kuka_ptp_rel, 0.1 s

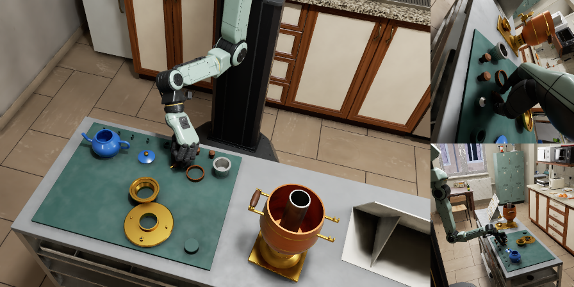R joints 19 -3 111 35 -80 -86, 542 -38 33, 37 -17 -91, 48 88 3, 15, tips 20 32 149, 20 81 150, 8 52 89, -13 49 80. Torso joints 691. Base. Camera 1274 299 1093, -61 -18 -77, -33 94 4

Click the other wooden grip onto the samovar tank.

PTP_REL {A1 0.00, A2 -0.05, A3 -0.02, A4 0.00, A5 0.06, A6 -0.04}
GRIP(15.9)
